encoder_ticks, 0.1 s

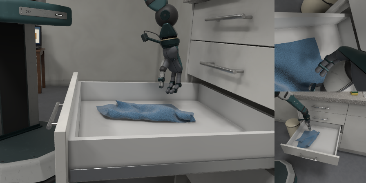R joints -19 63 79 25 -57, 619 172 565, 3 -53 -85, 30 82 -50, 28, tips 15 25 124, 21 68 126, 4 69 126. Torso joints 456. Camera 972 -556 738, -53 82 -23, 83 55 5
1831,2766,2952,2334,1394,28,15,25,124,21,68,126,4,69,126,456

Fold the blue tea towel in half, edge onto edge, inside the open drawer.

1830,2779,2936,2306,1500,28,15,25,124,21,68,126,4,68,126,456
